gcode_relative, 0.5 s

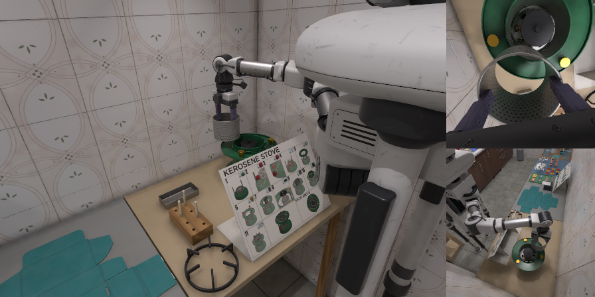R 825 -121 300, 0 0 -100, -100 0 0, 88. Base. Camera 21 462 671, 73 -51 -45, -59 -80 -5

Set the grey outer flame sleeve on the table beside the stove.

G91 G1 X56.2 Y72.9 Z-3.3 A0.0 B0.0 C0.0 S93.7
